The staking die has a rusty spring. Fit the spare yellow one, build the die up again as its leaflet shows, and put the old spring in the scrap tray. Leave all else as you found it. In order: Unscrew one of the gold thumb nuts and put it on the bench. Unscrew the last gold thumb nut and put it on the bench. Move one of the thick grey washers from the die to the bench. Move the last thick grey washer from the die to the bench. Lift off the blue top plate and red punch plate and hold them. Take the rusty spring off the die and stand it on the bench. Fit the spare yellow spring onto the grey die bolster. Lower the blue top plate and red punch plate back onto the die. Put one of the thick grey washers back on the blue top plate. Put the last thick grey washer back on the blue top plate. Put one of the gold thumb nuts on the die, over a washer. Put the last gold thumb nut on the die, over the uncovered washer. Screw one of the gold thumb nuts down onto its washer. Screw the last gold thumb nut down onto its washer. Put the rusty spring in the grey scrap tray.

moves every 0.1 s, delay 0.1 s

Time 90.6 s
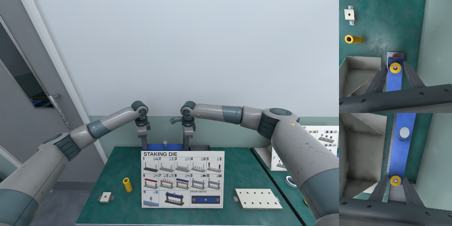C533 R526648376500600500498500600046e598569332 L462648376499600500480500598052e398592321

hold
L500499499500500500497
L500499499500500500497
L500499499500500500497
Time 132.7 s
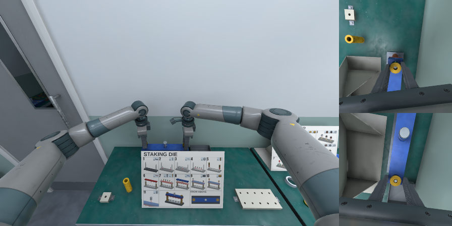C533 R526648376500600500498500600046e598569332 L462648376499600501480499598034e397589321

hold
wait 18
L500499498500495500500
L500499498500480500500
L500498499501465500500
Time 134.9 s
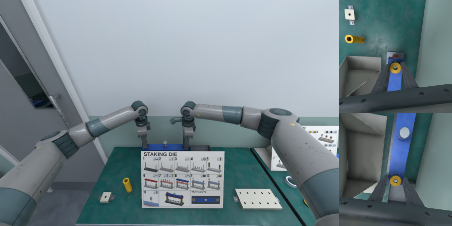C533 R526648376500600500498500600046e598569332 L462648376499600501478499598034e397589321

L500498499501455500500
L500498499501452500500
L500499498501452500500
L500499499501452500500
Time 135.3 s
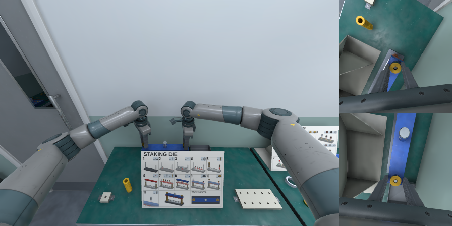C533 R526648376500600500498500600046e598569332 L462647376498600501430498571034e398593320

L500499499500452500500
L500499499500452500500
L500499498501451500500
L500499498501451500500
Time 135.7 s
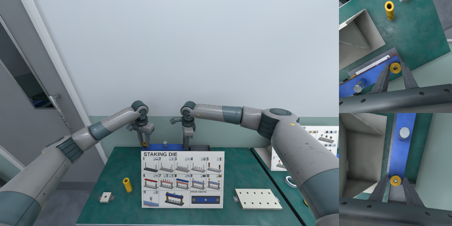C533 R526648376500600500498500600046e598569332 L462648376498600500402498520034e401597320

L501498498501452500500
L500499499500452500500
L501499498500452500500
L500499499501452500500
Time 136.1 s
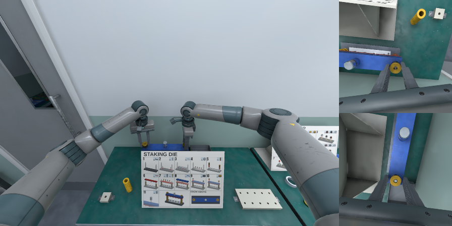C533 R526648376500600500498500600046e598569332 L462648376498600500408498461034e403601319

L501499498501452500500
L501498499501452500500
L501498498501452500500
L500499499501451500500
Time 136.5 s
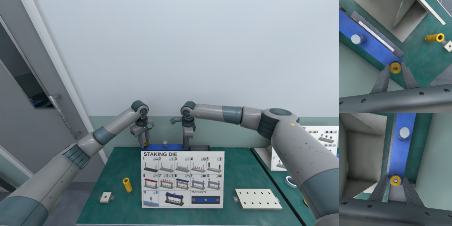C533 R526648376500600500498500600046e598569332 L462647376498600499440498420034e405605318

L500499499500451500500
L500499499500452500500
L500498499500457500500
L500499498501472500500
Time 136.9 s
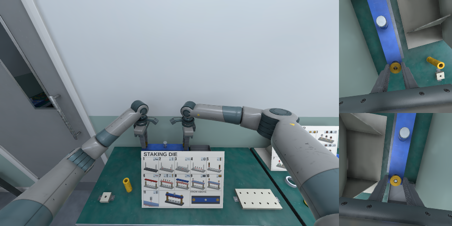C533 R526648376500600500498500600046e598569332 L462647376499600499503499400034e410611317

hold
hold
L500499499500499500500
hold
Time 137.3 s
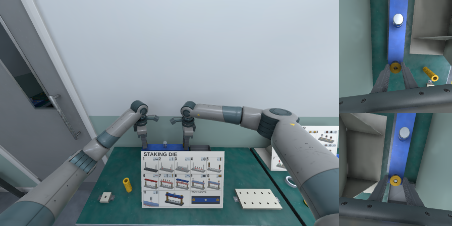C533 R526648376500600500498500600046e598569332 L462647375499600499520499402034e410612317

hold
hold
hold
Le498495502
hold
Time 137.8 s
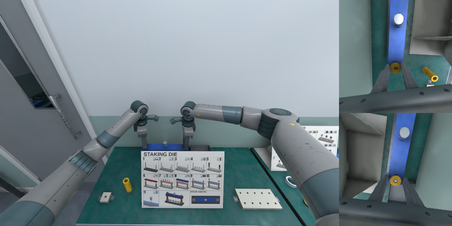C533 R526648376500600500498500600046e598569332 L462648376499600499521499402034e410612317

L500497499e495492503
Le496492503
L500497499
L500497498e497493502
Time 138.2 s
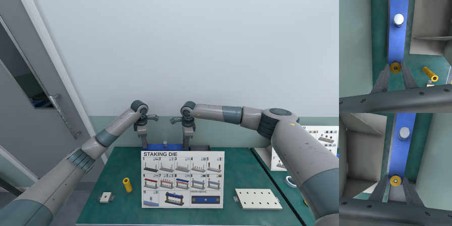C533 R526648376500600500498500600046e598569332 L462647376499600499521499402034e408609317

Le497493502
hold
L500497499e497493503
Le497493503
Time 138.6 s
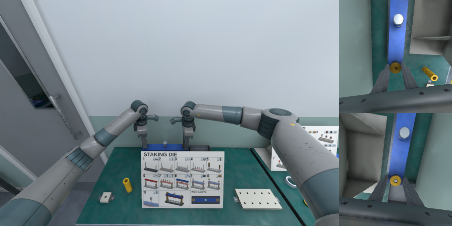C533 R526649376500600500498500600046e598569332 L462647375499600499521499402034e407608318

hold
hold
hold
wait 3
R500499499500500500496 L500498498500500500490
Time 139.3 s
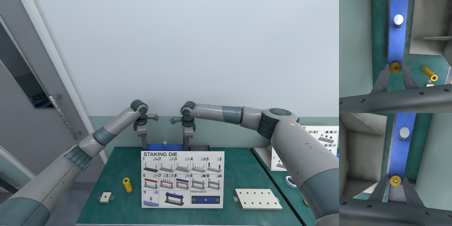C533 R526648376500600500498500600046e598569332 L462646376499600499521499402034e406606318

L500498498500500500490
R500499499500500500496 L500498499500500500490
R500499498500500500496 L500499499
R500499498500500500496
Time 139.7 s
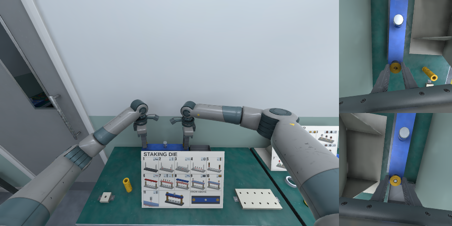C533 R526648376500600500498500600038e598569332 L462646375499600499521499402033e406606318

R500499499500500500496
R500499499500500500496
R500499498500500500496
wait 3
R500499499
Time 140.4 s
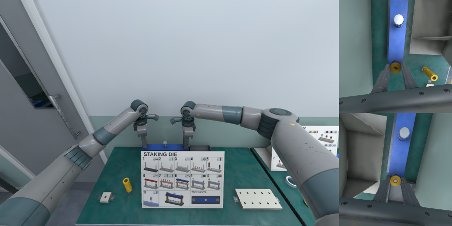C533 R526648376500600500498500600033e598569332 L462646375499600499521499402033e406606318

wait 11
R500499499500498500500
R500499499500492500500
R500499499500486500500
R500499499500482500500
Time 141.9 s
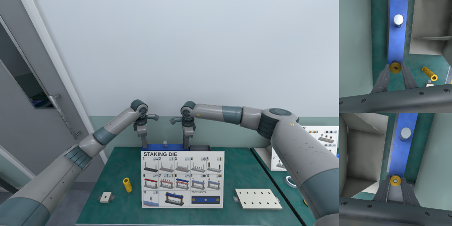C533 R526648376500600500493500600033e598569332 L462646376499600499521499402033e406606318

R500499499500481500500
R500499499500481500500
R500499499500481500500
R500499499500481500500
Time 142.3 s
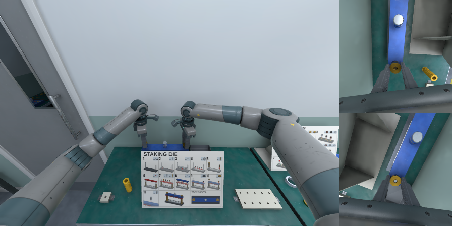C533 R526648376500600500468500595033e598569332 L462646376499600499521499402033e406606318

R500499499500481500500
R500499499500481500500
R500499499500481500500
R500499499500482500500
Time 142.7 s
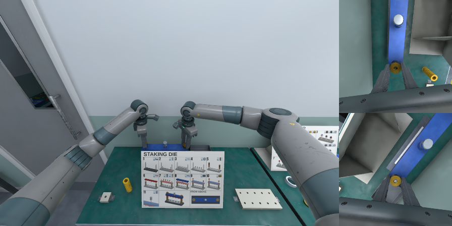C533 R526648376500600500447500585033e598569332 L462646376499600499521499402033e406606318

R500499499500482500500
R500499499500481500500
R500499499500481500500
R500499499500481500500
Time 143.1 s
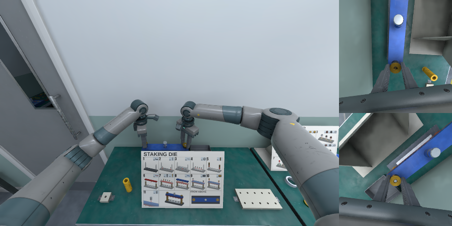C533 R526648376500600500431500572033e598568332 L462646376499600499521499402033e406606318

R500499499500481500500
R500499499500481500500
R500499499500484500500
R500499499500489500500
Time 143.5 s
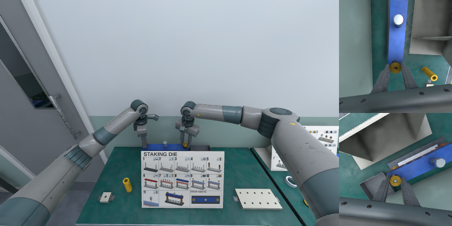C533 R526648376500600500415500552033e598568332 L462646376499600499521499402033e406606318

hold
hold
hold
hold
R500499499500491500500
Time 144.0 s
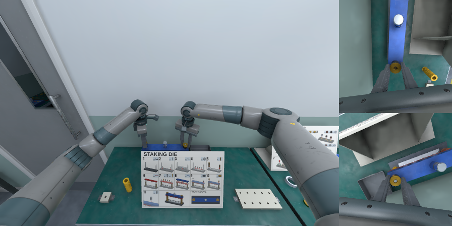C533 R526648376500600500412500548033e598568332 L462646376499600499521499402033e406606318

R500499499500478500500
R500499499500468500500
R500499499500464500500
R501499499500463500500
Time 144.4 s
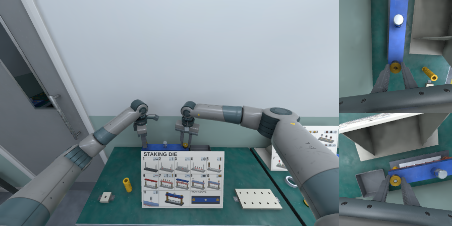C533 R526648376500600500404500529033e598568332 L462646376499600499521499402033e406606318

R501499499500463500500
R501499499500462500500
R500499499500462500500
R500499499500463499500
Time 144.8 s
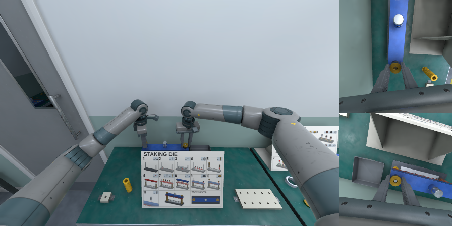C533 R526648376500600500403500477033e598568332 L462646376499600499521499402033e406606318

R500499499500472499500
R500499499500484500500
hold
hold
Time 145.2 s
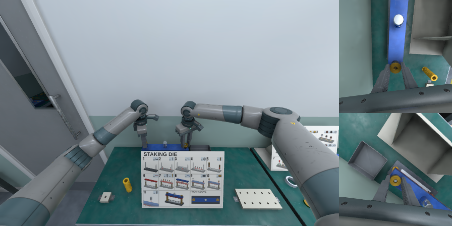C533 R526648376500600500414500449033e598568332 L462646376499600499521499402033e406606318

hold
hold
hold
hold
R500498499
hold
R500497499
hold
R500499499
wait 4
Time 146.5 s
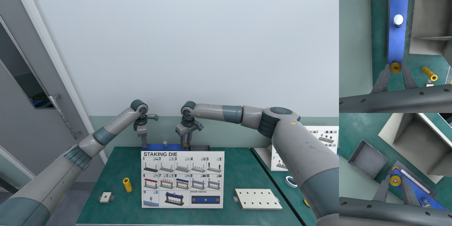C533 R526648376500600500414500448033e598568332 L462646376499600499521499402033e406606318

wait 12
R500499499500500500518
hold
hold
hold
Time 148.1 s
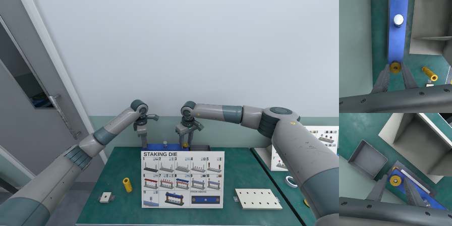C533 R526648376500600500414500448051e598568332 L462646376499600499521499402033e406606318

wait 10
R500499499500506500500
R500499499500518500500
R500499499500529500500
R500499498501535500500
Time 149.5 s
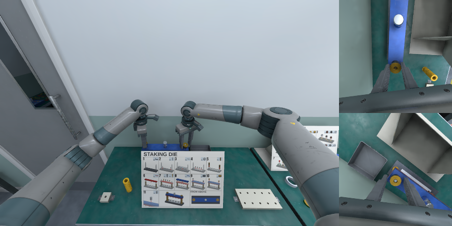C533 R526648376500600500411500455051e598568332 L462646376499600499521499402033e406606318

R500499498501537500500
R500499498500538500500
R500499499500538500500
R500499499500537500500
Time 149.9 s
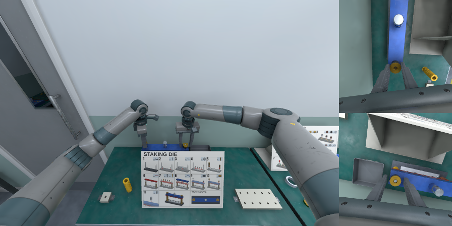C533 R526648376500600500400500498051e598568332 L462646376499600499521499402033e406606318

R500499499500537500500
R500499499500537500500
R500499500501538500500
R500499500501538500500
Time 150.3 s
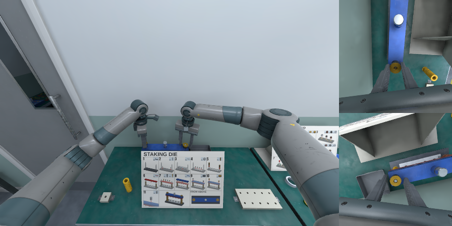C533 R526648376500600500413500548051e598569332 L462646376499600499521499402033e406606318

R500499499501538500500
R500499498500537501500
R500499498500537501500
R500499498500537500500
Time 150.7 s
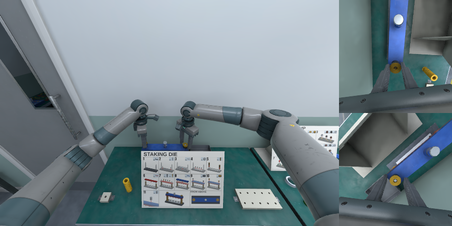C533 R526648376500600501439500579051e598570331 L462646376499600499521499402033e406606318

R500499499500537500500
R500499499500538500500
R500499499500538500500
R500499499501538500500
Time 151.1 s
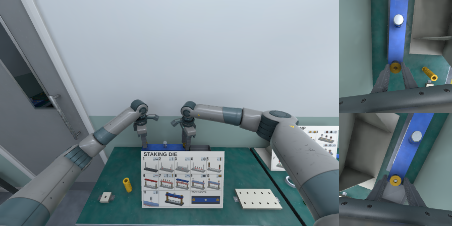C533 R526648376500600500487500599051e598572331 L462646376499600499521499402033e406606318

R500499499501537500500
R500499499500537500500
R500499498500537500500
R500499498500537500500
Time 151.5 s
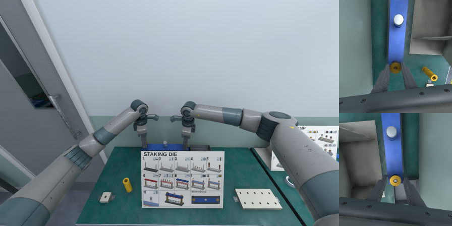C533 R526648376500600500527499596051e598572331 L462646376499600499521499402033e406606318

R500499499501537500500
R500499499500538500500
R500499499500538500500
R500499499500532500500
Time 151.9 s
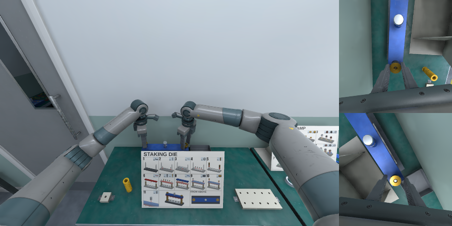C533 R526648376501600500572500570051e598574331 L462646376499600499521499402033e406606318

R500499499501519500500
hold
R500498498500502500500
hold
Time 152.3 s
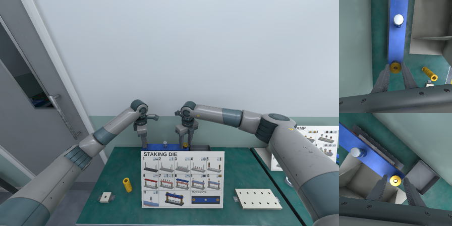C533 R526648376501600500586499552051e598574331 L462646376499600499521499402033e406606318

hold
R500499499
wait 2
R500499499500500500496
hold
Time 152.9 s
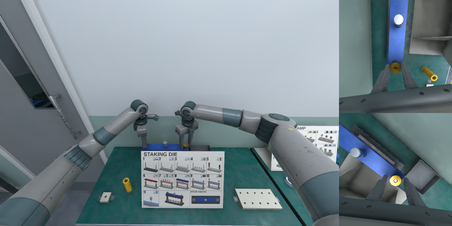C533 R526648376501600500586499551051e598574331 L462646376499600499521499402033e406606318

R500499499500500500496
R500499499501500500496
R500499499501500500496
R500499499500500500496
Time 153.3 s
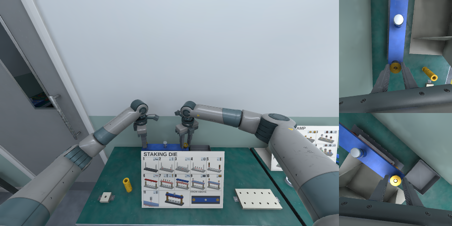C533 R526648376501600500586499551043e598574331 L462646376499600499521499402033e406606318

R500499499500500500496
R500499499500500500496
R500499498500500500496
R501499498500500500496
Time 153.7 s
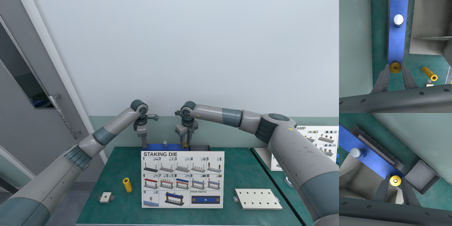C533 R526648376501600500586499551035e598574331 L462646376499600499521499402033e406606318

R500499498
R500499498500500500496
hold
hold
hold
R500499499
hold
hold
hold
L500499499
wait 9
R500499499500492500500
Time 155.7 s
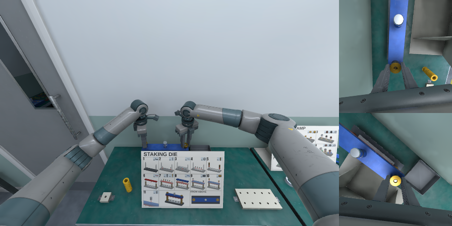C533 R526648376501600500586499551033e598574331 L462647376499600499521499402033e406606318

R500499499500477500500
R500499499500462500500
R500499499500454500500
R500499499500452500500
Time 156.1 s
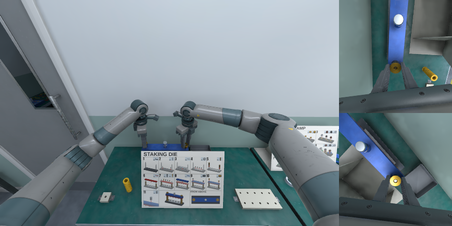C533 R526648376501600501566499575033e598573331 L462646376499600499521499402033e406606318

R500499499500452500500
R500499499500452500500
R500499498500452500500
R500499498500451500500
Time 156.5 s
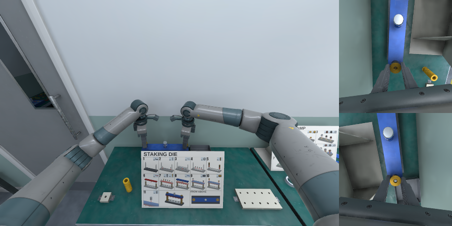C533 R526648376500600501520499598033e598573331 L462646376499600499521499402033e406606318

R500499498500451500500
R500499499500451500500
R500499499500452499500
R500499499500452499500
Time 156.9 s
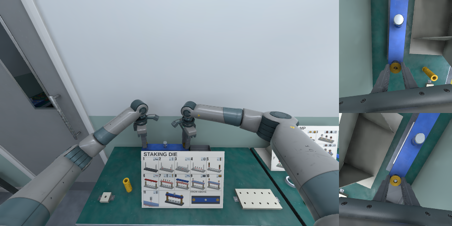C533 R526648376500600501461499592033e598572331 L462647376499600499521499402033e406606318

R500499499500452499500
R501499499499452500500
R501499499499451500500
R501499499500451499500
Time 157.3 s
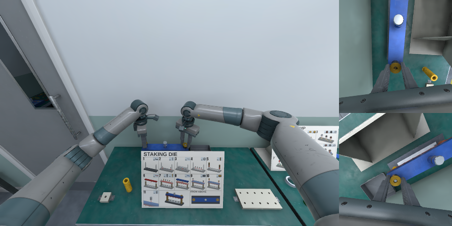C533 R526648376500600500413500548033e598571331 L462647376499600499521499402033e406606318

R501499499500451499500
R500499499500452499500
R500499499500452500500
R500499499500452500500
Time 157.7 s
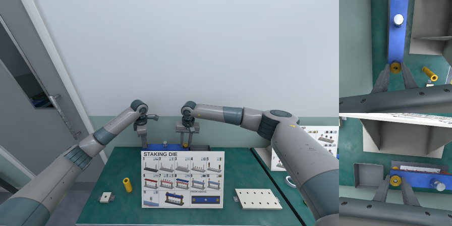C533 R526648376500600500400500491033e598570332 L462647376499600499521499402033e406606318

R500499499500459500500
R500499499500475500500
R500499499500489500500
hold
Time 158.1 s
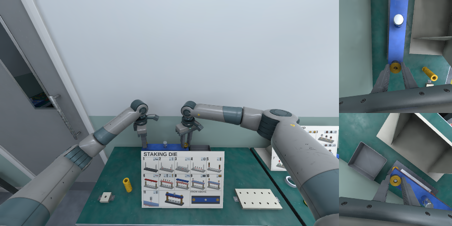C533 R526648376500600500413500451033e598570332 L462646376499600499521499402033e406606318

hold
hold
hold
R500498499
hold
R500497499
hold
R500499499
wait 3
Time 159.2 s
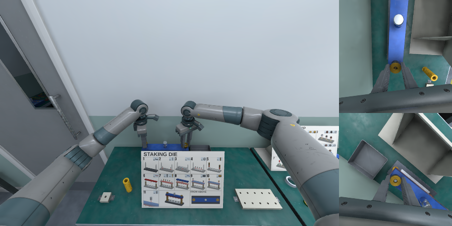C533 R526648376500600500414500448033e598570331 L462646375499600499521499402033e406606318

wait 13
R500499499500500500518
hold
hold
hold
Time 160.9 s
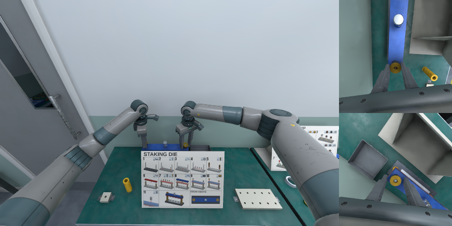C533 R526648376500600500414500448051e598570332 L462647376499600499521499402033e406606318

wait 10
R500499499500503500500
R500499499500514500500
R500499498500526500500
R500499498500534500500
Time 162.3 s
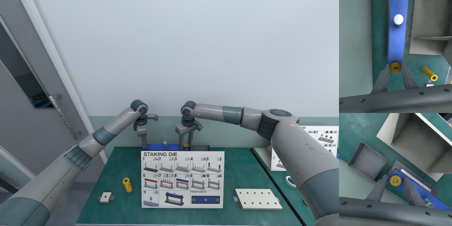C533 R526648376500600499410500457051e598570332 L462647376499600499521499402033e406606318

R500499499501537500500
R500499499501538500500
R500499499500538500500
R500499499500537500500
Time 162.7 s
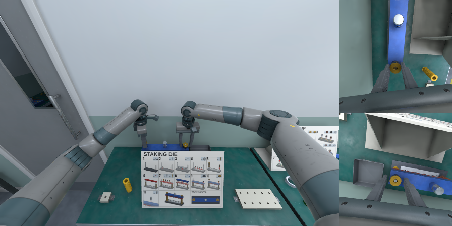C533 R526648376500600500400500507051e598571331 L462646376499600499521499402033e406606318

R500498499500537500500
R500498499500537500500
R500499499500538500500
R500499499501538500500
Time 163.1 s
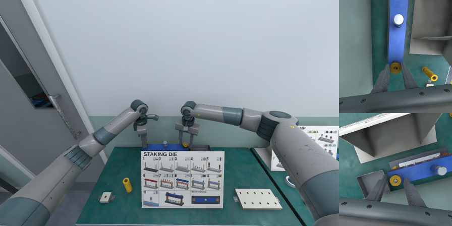C533 R526648376500600500411500545051e598571331 L462647376499600499521499402033e406606318

R500499499501537500500
R500499499501537500500
R500499499500537501500
R500499499500538501500
